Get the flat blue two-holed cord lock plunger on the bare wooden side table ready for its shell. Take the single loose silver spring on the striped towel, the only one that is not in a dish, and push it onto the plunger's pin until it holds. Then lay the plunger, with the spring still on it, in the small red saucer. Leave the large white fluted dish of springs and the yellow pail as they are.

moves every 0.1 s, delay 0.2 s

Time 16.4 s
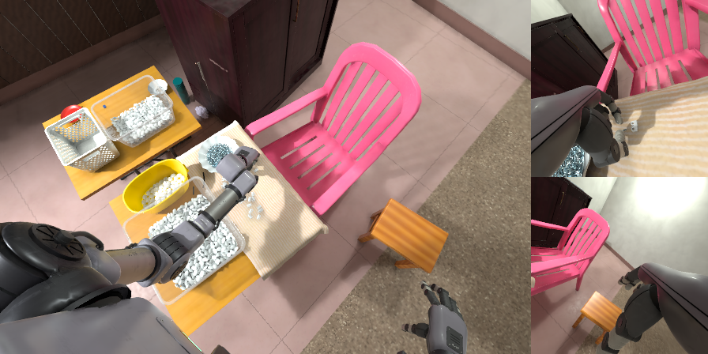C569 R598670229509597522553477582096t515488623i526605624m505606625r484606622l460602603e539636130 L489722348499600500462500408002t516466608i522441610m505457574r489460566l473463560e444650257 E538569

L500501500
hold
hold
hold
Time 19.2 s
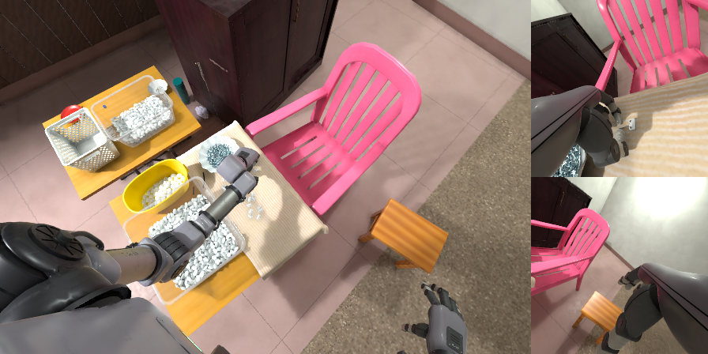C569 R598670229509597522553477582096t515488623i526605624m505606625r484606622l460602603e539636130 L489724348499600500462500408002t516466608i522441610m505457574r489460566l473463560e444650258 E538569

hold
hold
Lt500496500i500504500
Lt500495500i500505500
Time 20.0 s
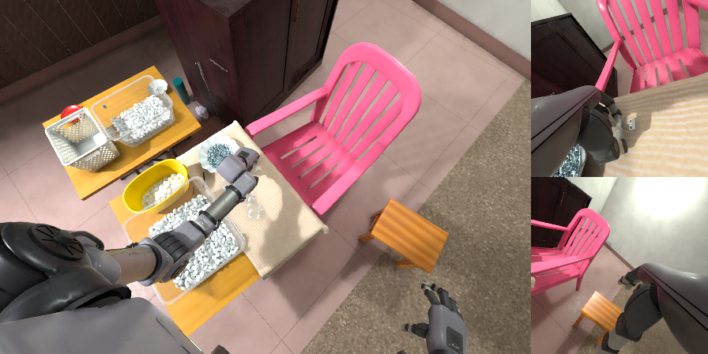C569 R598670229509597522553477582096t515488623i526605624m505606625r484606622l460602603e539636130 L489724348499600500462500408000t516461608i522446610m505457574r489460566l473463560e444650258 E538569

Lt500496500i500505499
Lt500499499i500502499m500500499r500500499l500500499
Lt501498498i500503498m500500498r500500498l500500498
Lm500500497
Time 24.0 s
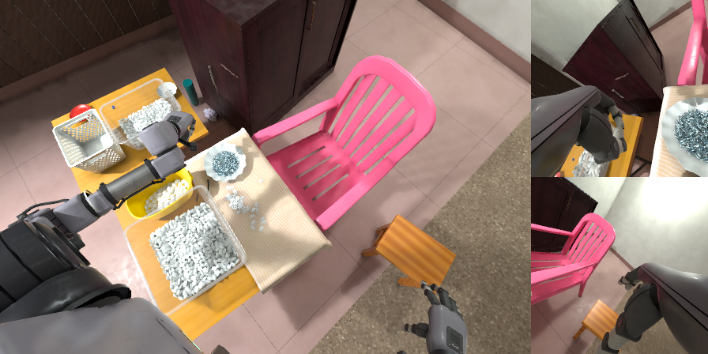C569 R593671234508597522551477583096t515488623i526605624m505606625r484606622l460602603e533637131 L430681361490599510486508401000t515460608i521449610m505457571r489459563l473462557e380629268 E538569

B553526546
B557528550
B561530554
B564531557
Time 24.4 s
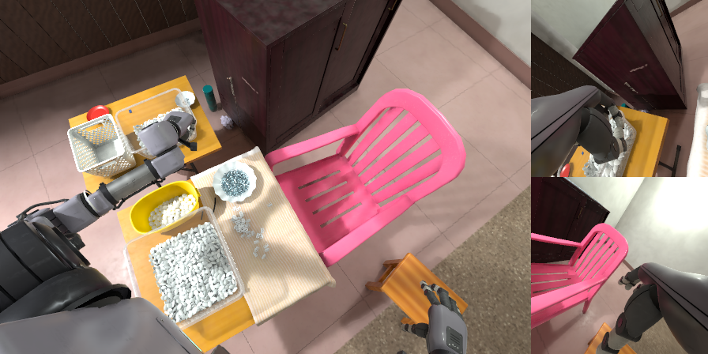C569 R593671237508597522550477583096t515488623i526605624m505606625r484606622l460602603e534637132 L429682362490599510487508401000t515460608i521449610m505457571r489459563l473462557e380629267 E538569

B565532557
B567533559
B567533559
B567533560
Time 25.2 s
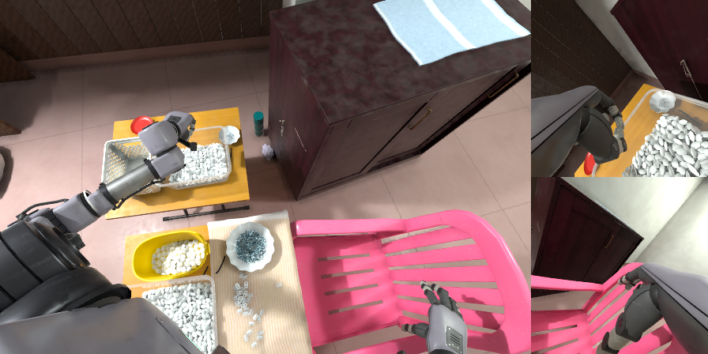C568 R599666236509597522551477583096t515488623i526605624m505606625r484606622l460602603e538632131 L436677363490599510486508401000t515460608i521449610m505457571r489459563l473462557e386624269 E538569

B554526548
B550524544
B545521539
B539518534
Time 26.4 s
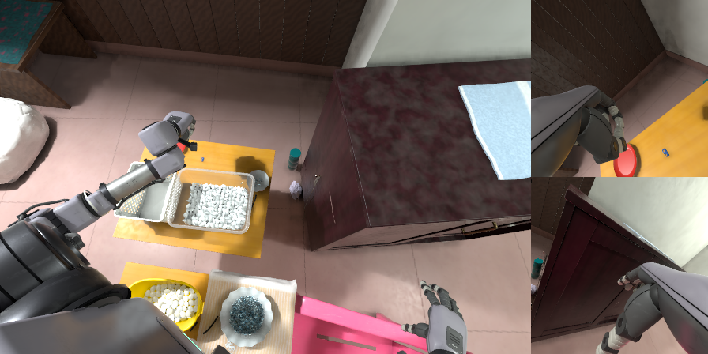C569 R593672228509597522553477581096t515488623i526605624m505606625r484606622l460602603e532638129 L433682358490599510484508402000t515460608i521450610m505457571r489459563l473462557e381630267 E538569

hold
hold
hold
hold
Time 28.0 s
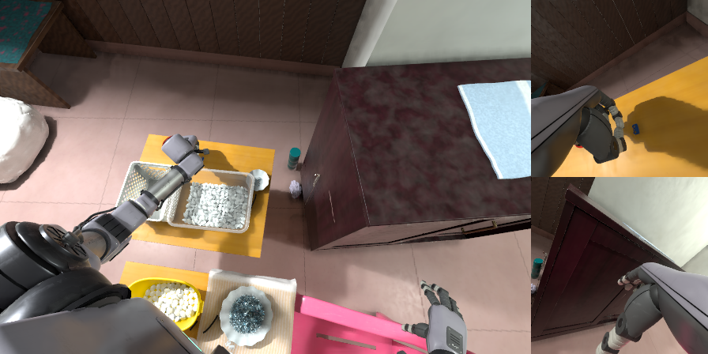C568 R596668229509597522553477581096t515488623i526605624m505606625r484606622l460602603e535634130 L432718359499599486515486402000t515460609i521450610m505457571r489459562l473462557e407641268 E538569

L500506500
L500504500
hold
hold
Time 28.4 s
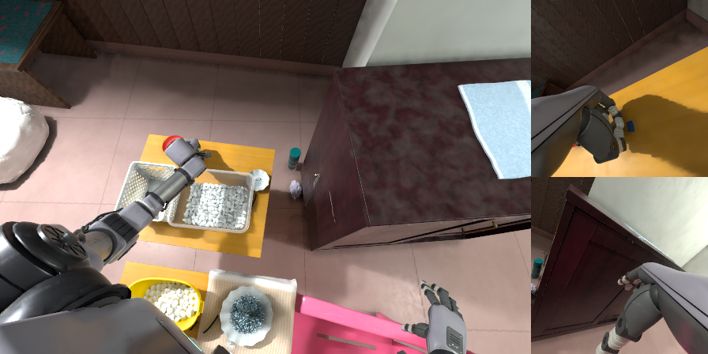C568 R596668229509597522553477581096t515488623i526605624m505606625r484606622l460602603e535634130 L432722359498599486515486402000t515460609i521450610m505457571r489459562l473462557e411642269 E538569

hold
L500501500
L500502500
hold
L500501500
L500501500
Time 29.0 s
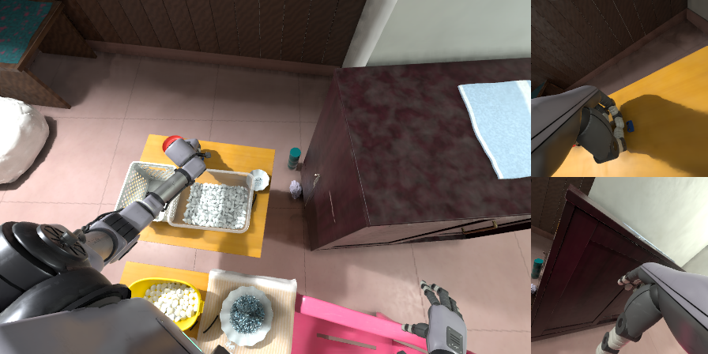C568 R596668229509597522553477581096t515488623i526605624m505606625r484606622l460602603e535634130 L432723359498599486515487402000t515460609i521450610m505457571r489459562l473462557e412642269 E538569

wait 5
L502500500
L502500500500499500500
L503500501
hold
hold
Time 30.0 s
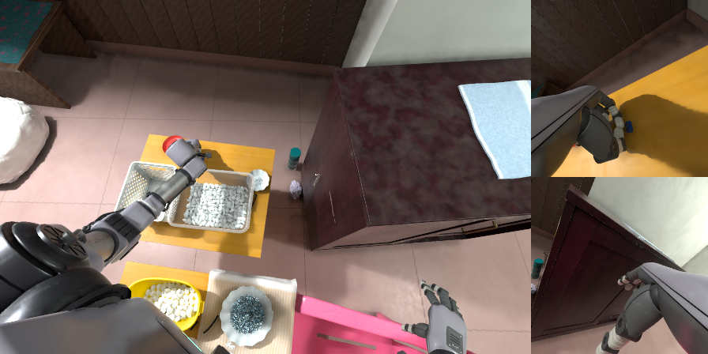C568 R596668229509597522553477581096t515488623i526605624m505606625r484606622l460602603e535634130 L433723359498599486515487402000t515460609i521450610m505457571r489459562l473462557e412642269 E538569

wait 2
Lt501499499i500501499r500500501
Lt500502499i500497499m500500502r500501502l500501501
Lt500504500i500494500m500500503r500501503l500501502
Li500494500m500500503r500501503l500501502
Lr500500502l500500502
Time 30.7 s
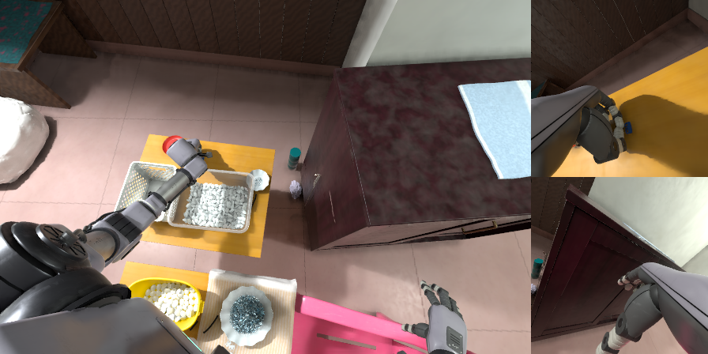C568 R596668229509597522553477581096t515488623i526605624m505606625r484606622l460602603e535634130 L433723359499599486515487402000t515460608i521449609m505457571r489459563l473462557e413642269 E538569

Li500497501m500500501
hold
hold
L500498499t500503500i500496501
L500495499500499500500t501506500i501492501
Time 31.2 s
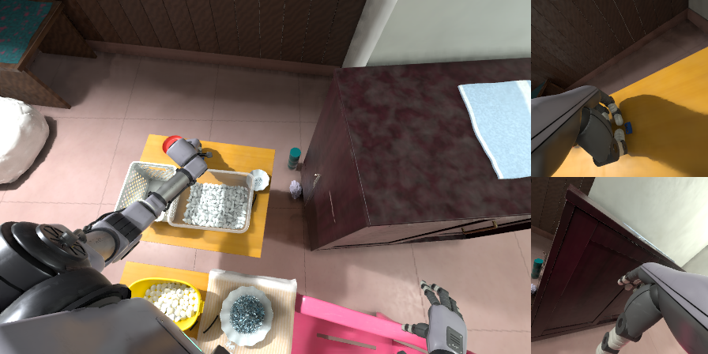C568 R596668229509597522553477581096t515488623i526605624m505606625r484606622l460602603e535634130 L433723359499599486515487402000t515464609i522444609m505457574r489460566l473462560e413642269 E538569

L500492500501492500500t500509500i501490500
L500492500501484501500t500510501i501491500
L501495499502477501500
L502498499502472502500t500504500i500498500
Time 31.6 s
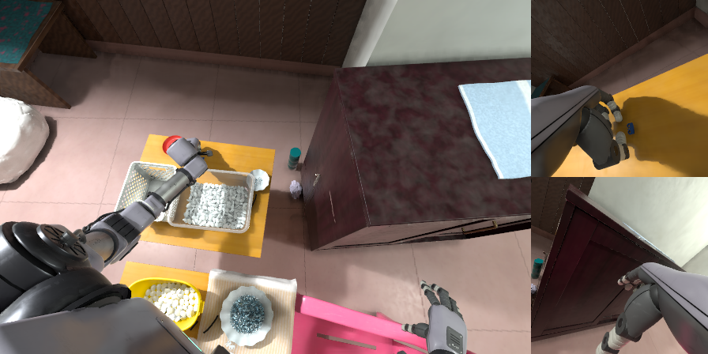C568 R596668229509597522553477581096t515488623i526605624m505606625r484606622l460602603e535634130 L433721359499599487523487403010t515470609i523435610m505457574r489460566l473462560e412642269 E538569

L501500498502470502500
L502500499503470502500
L501501499503470503500
L501502499502470503500
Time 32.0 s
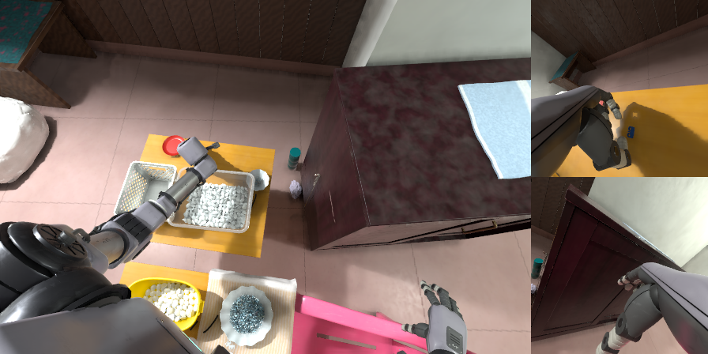C568 R596668229509597522553477581096t515488623i526605624m505606625r484606622l460602603e535634130 L433720358502599490558491419017t515476609i523431610m505457574r489460566l473462560e418644269 E538569

L502502499502471502500
L502501499502471502500
L502501498502470502500
L502501498502470503500
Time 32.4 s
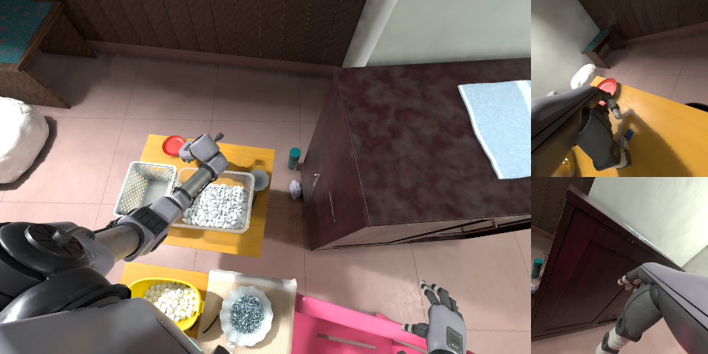C568 R596668229509597522553477581096t515488623i526605624m505606625r484606622l460602603e535634130 L434721358503600495586495450017t515476609i523431610m505457574r489460566l473462560e428645273 E538569

L501501499502472503500
L501501499502475502500
L501500499501481501500
L501500499501487501500
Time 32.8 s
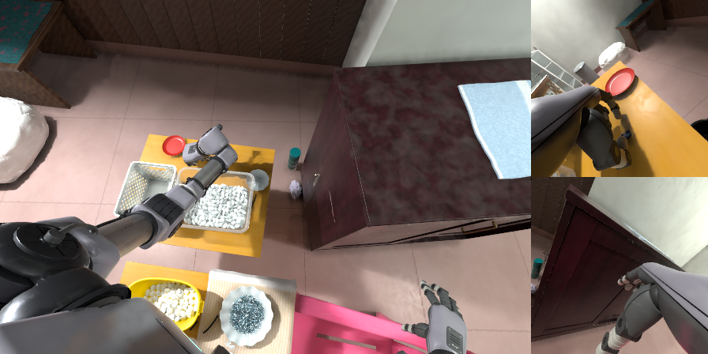C568 R596668229509597522553477581096t515488623i526605624m505606625r484606622l460602603e535634130 L434721358501600499599499489017t515476609i523431610m505457574r489460566l473462560e438642281 E538569

L500500500500493501500
hold
hold
hold
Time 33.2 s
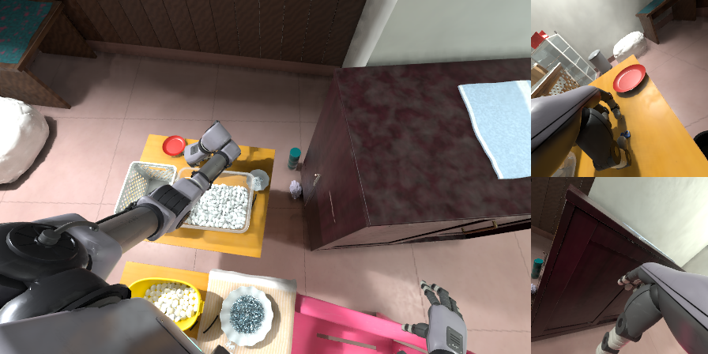C568 R596668229509597522553477581096t515488623i526605624m505606625r484606622l460602603e535634130 L435721357500600500600500506017t515476609i523431610m505457574r489460566l473462560e442640286 E538569

L500491500500501500500t500501500i500499500
L500481501500503500500t500505500i500495500
L501471503500510500500t500508500i501492500
L503468504500517500500t500510504i501490504
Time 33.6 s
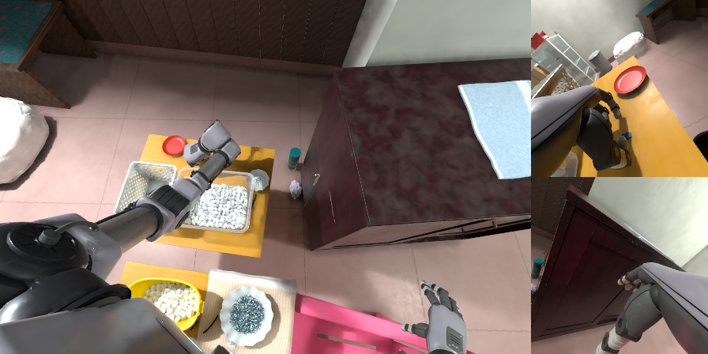C568 R596668229509597522553477581096t515488623i526605624m505606625r484606622l460602603e535634130 L435719358500600500600500505018t515476609i523431610m505457574r489460566l473462560e442640286 E538569

L505472505500524500500t500511508i501489508
L507478505500529500500t500511512i501490512
L508484505500530500500t500510511i501490511
L508485505500531500500t500511508i501490507
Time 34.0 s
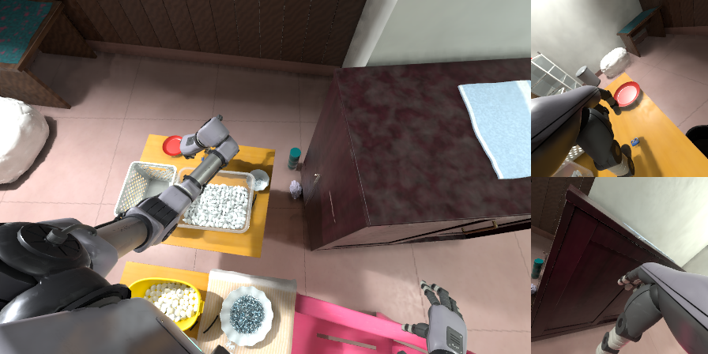C568 R596668229509597522553477581096t515488623i526605624m505606625r484606622l460602603e535634130 L436707359500600500598500479036t515489615i524417616m505457574r489460566l473462560e434643279 E538569

L509487505500531500500t500511504i501490503
L510488504500530500500t500510501i501490501
L512489503501530499500t501509499i501490499
L513489502501530499500t500508498
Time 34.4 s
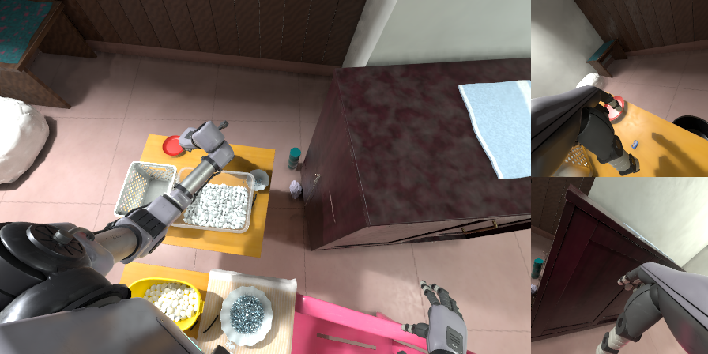C568 R596668229509597522553477581096t515488623i526605624m505606625r484606622l460602603e535634130 L440701361499600500579500439058t515503625i525403626m505457574r489460566l473462560e427645272 E538569

L513490502502530499500
L514491502502530499500
L515493501502530499500
L516494500502530499500
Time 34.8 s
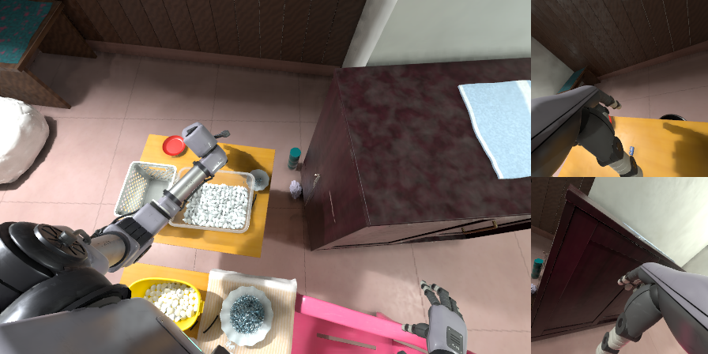C568 R596668229509597522553477581096t515488623i526605624m505606625r484606622l460602603e535634130 L445696362500600502547502412070t515512623i526398625m505457574r489460566l473462560e419645267 E538569

L516495499502530498500
L516496499503530497500
L515497498503530496500
L514499497503529496500
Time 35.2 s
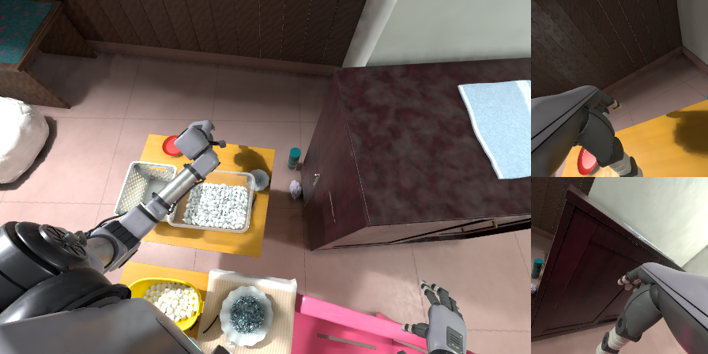C568 R596668229509597522553477581096t515488623i526605624m505606625r484606622l460602603e535634130 L452694362503600504505504400070t515512623i526398625m505457574r489460566l473462560e412643265 E538569

L515499496503530494500
L515500495503530493500
L514499494503529492500
L514500494503529491500
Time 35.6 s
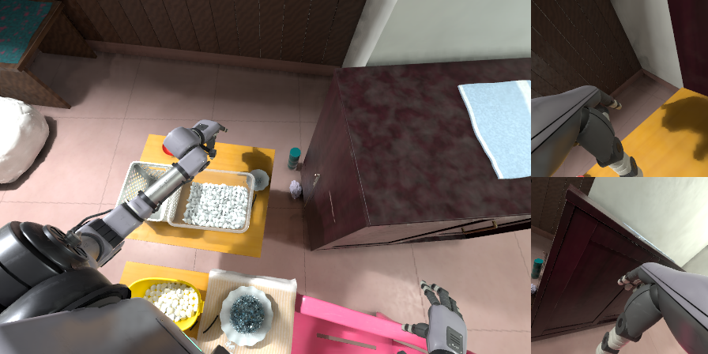C568 R596668229509597522553477581096t515488623i526605624m505606625r484606622l460602603e535634130 L459693361511599506464510407070t515512623i526398625m505457574r489460566l473462560e404640265 E538569

L515500493501529489500
L515501493500529489500
L515500493499528489500
L516501492498528488500
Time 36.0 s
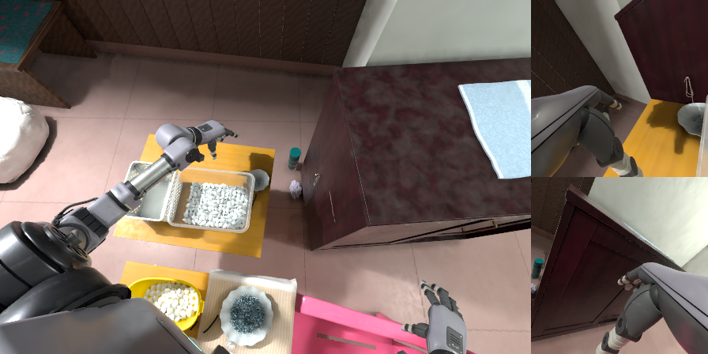C568 R596668229509597522553477581096t515488623i526605624m505606625r484606622l460602603e535634130 L465693358525597503432520430070t515513623i526398625m505457574r489460566l473462560e397635271 E538569

L517501491497527487500
L517501490495528486500
L517502489494528485500
L518504487493526485500
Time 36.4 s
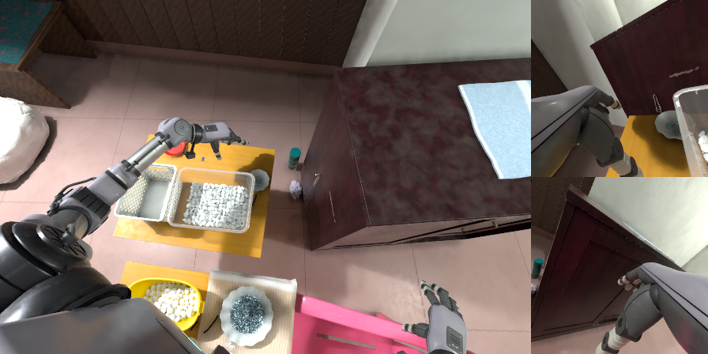C568 R596668229509597522553477581096t515488623i526605624m505606625r484606622l460602603e535634130 L472694354538592489414531460070t515513623i526398625m505457574r489460566l473462560e398631282 E538569

L522507482492523488500
L525512476492519490500
L525518475495512494500
L521523477497505498500
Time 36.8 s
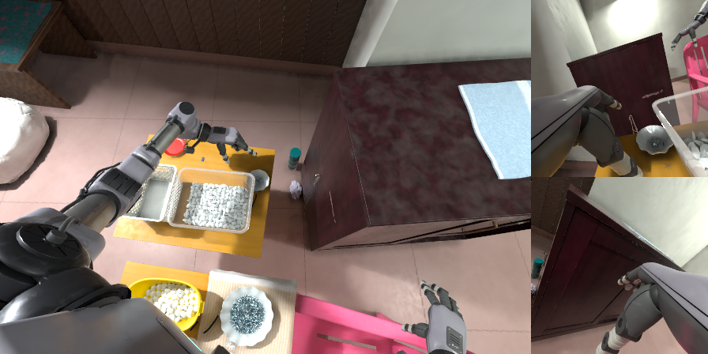C568 R596668229509597522553477581096t515488623i526605624m505606625r484606622l460602603e535634130 L481696347547582467412545488070t515513623i526398625m505457574r489460566l473462560e414632293 E538569

L514521484
L508516490
L504508496
hold
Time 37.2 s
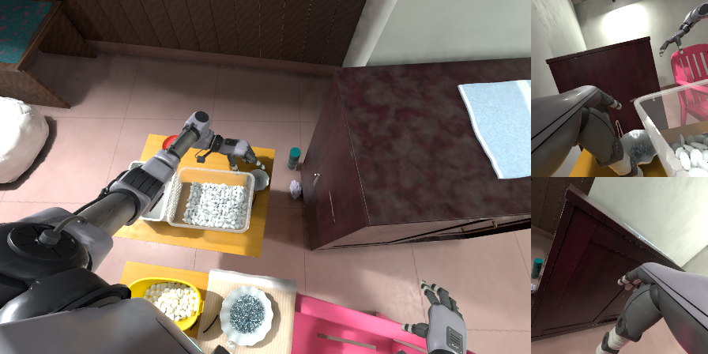C568 R596668229509597522553477581096t515488623i526605624m505606625r484606622l460602603e535634130 L488704339547579461413548492070t515513623i526398625m505457574r489460566l473462560e426634295 E538569

hold
hold
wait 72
L502503499500500501500
L504505498501501502500
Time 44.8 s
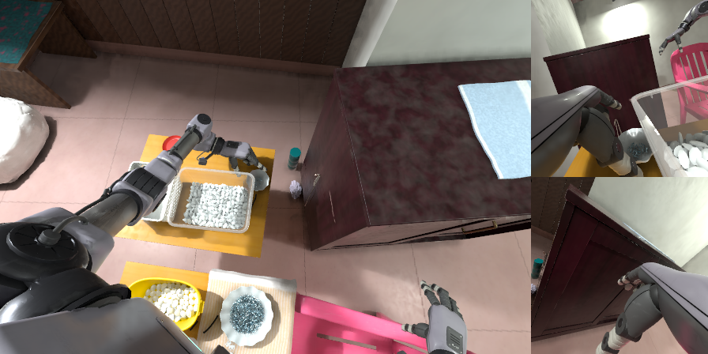C568 R596668229509597522553477581096t515488623i526605624m505606625r484606622l460602603e535634130 L489705338547579461413548492070t515513623i526398625m505457574r489460566l473462560e428634294 E538569

L507507496501501503500
L509508495501501504500
L508509494501501504500
L508508495501501504500
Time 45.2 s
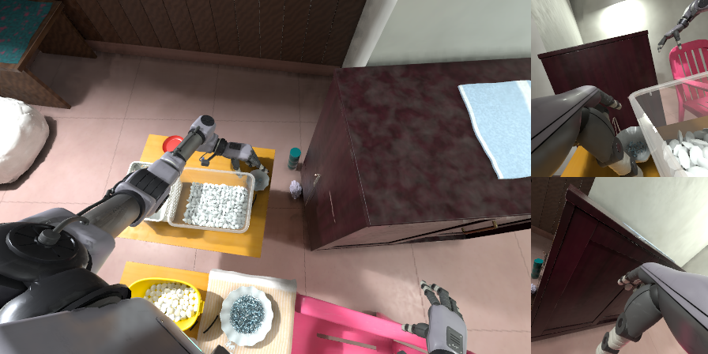C568 R596668229509597522553477581096t515488623i526605624m505606625r484606622l460602603e535634130 L490708337544581461411545493070t515513623i526398625m505457574r489460566l473462560e430635294 E538569

L507507496501501504500
L506506497501501503500
L504505497500501502500
L503504498500501502500
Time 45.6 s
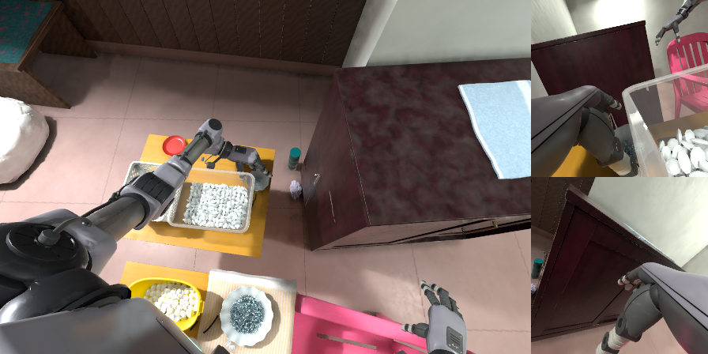C568 R596668229509597522553477581096t515488623i526605624m505606625r484606622l460602603e535634130 L493711335539584461409540495070t515513623i526398625m505457574r489460566l473462560e433636292 E538569

L502502499
L501501499
hold
hold
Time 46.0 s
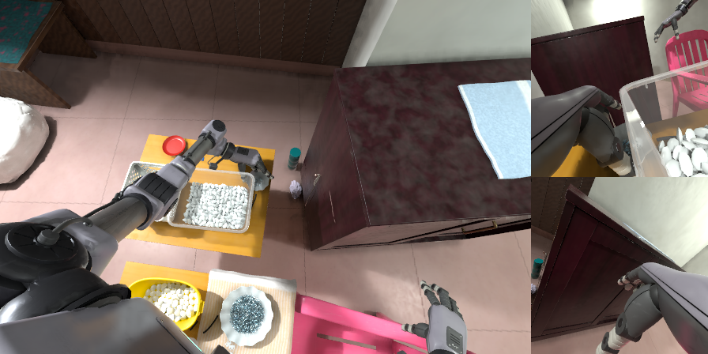C568 R596668229509597522553477581096t515488623i526605624m505606625r484606622l460602603e535634130 L495712334537584461408539496070t515513623i526398625m505457574r489460566l473462560e435637292 E538569

hold
hold
hold
L500500500
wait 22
L501501500
L501502499
L501503499
L501503499
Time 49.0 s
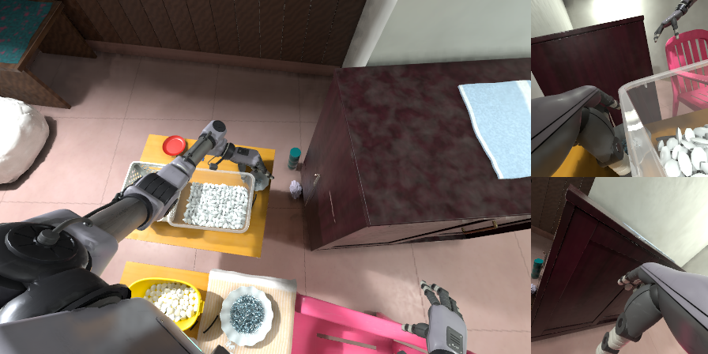C568 R596668229509597522553477581096t515488623i526605624m505606625r484606622l460602603e535634130 L495713334537584461408539496070t515513623i526398625m505457574r489460566l473462560e435637292 E538569

L501502499
hold
L500501500
L500501500
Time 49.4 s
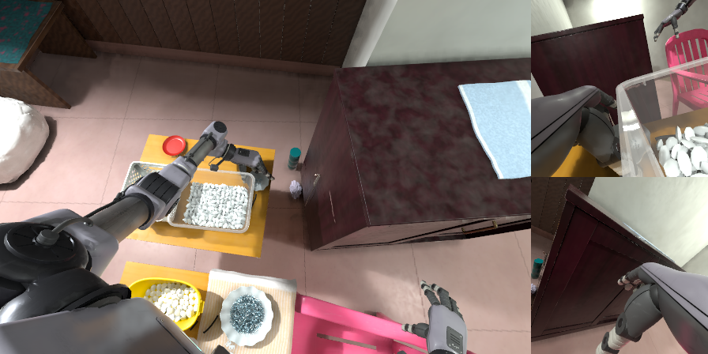C568 R596668229509597522553477581096t515488623i526605624m505606625r484606622l460602603e535634130 L495714334537584461408539496070t515513623i526398625m505457574r489460566l473462560e436636292 E538569

L501501499
L501501499
hold
L500500500
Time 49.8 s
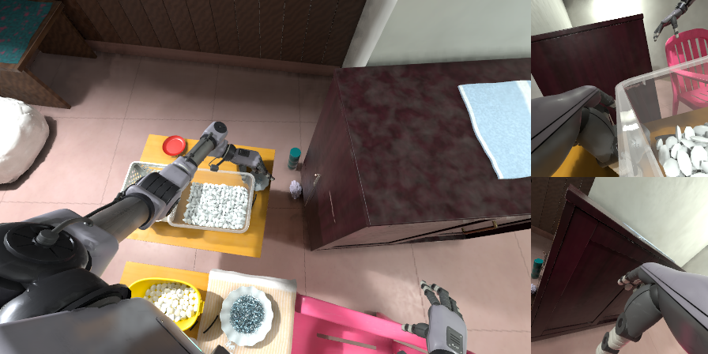C568 R596668229509597522553477581096t515488623i526605624m505606625r484606622l460602603e535634130 L495714334537584461408539496070t515513623i526398625m505457574r489460566l473462560e436636292 E538569

hold
Lt500499500
hold
hold
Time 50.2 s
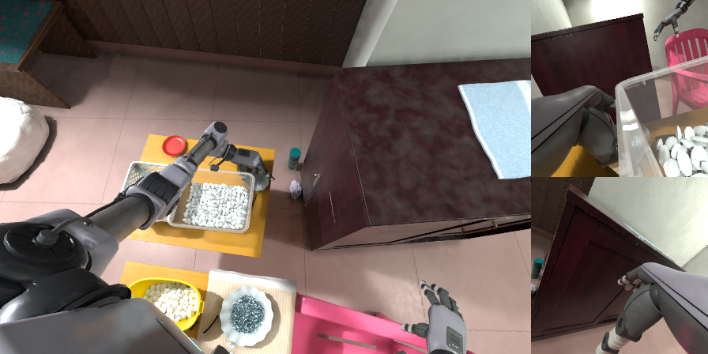C568 R596668229509597522553477581096t515488623i526605624m505606625r484606622l460602603e535634130 L495714334537585461408538496070t515513623i526398625m505457574r489460566l473462560e436636292 E538569

hold
hold
L500499499
hold
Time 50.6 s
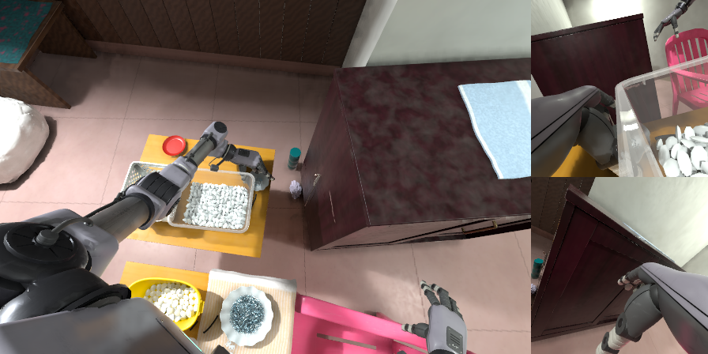C568 R596668229509597522553477581096t515488623i526605624m505606625r484606622l460602603e535634130 L495714334537585461408538496070t515512623i526398625m505457574r489460566l473462560e436636292 E538569

hold
hold
hold
hold
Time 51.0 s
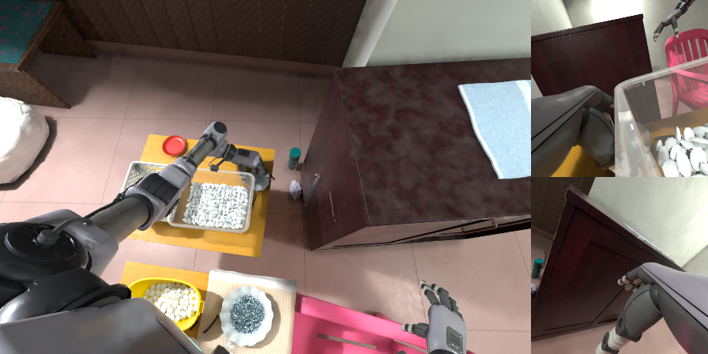C568 R596668229509597522553477581096t515488623i526605624m505606625r484606622l460602603e535634130 L495714333537584461408539496070t515512623i526398625m505457574r489460566l473462560e436637292 E538569

hold
hold
hold
hold
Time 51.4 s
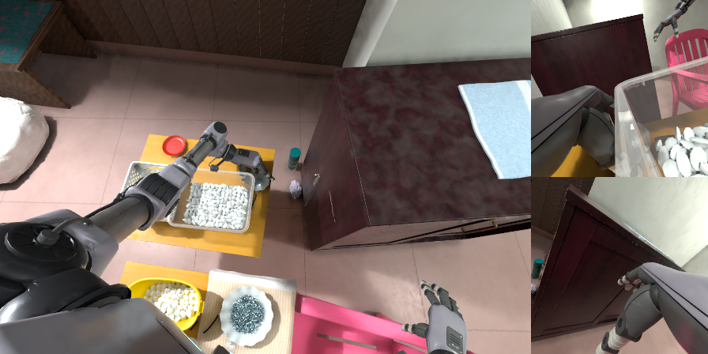C568 R596668229509597522553477581096t515488623i526605624m505606625r484606622l460602603e535634130 L495714333537584461408539496070t515512623i526397625m505457574r489460566l473462560e435637292 E538569

L500500500500499501500
L499500500
L498500500
L498500500501501500500t500501500
L497500500501502501500
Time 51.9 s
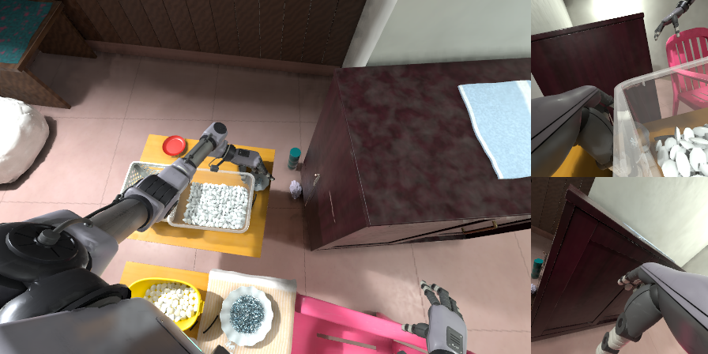C568 R596668229509597522553477581096t515488623i526605624m505606625r484606622l460602603e535634130 L495714333536585461407538495070t515512623i526397625m505457574r489460566l473462560e435637291 E538569

L497500499501503501500
L496500498501504501500
L496501498501505501500
L496501498500504501500
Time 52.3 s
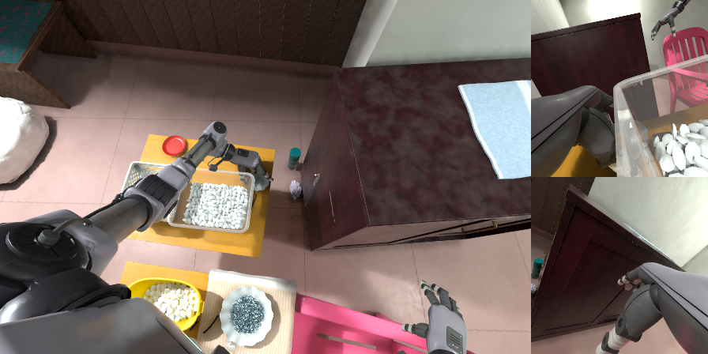C568 R596668229509597522553477581096t515488623i526605624m505606625r484606622l460602603e535634130 L494714333534586462407537499071t515513623i526397625m505457574r489460566l473462560e435637291 E538569

L497500498500504501500
L497500498501504501500
L497500499501503501500
L497500499500502500500
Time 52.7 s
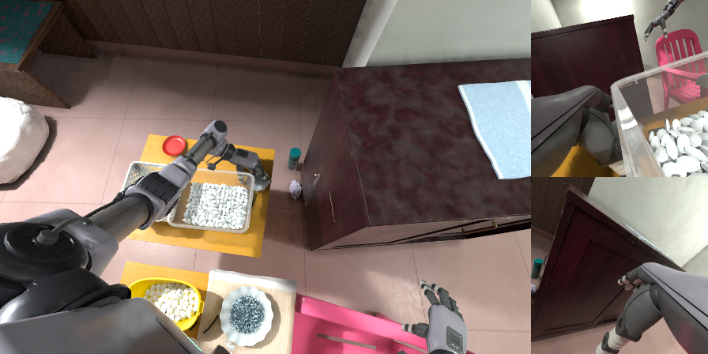C568 R596668229509597522553477581096t515488623i526605624m505606625r484606622l460602603e535634130 L492714332531586460407536505071t515513623i526397625m505457574r489460566l473462560e436636292 E538569

L498500500500501500500
hold
hold
hold
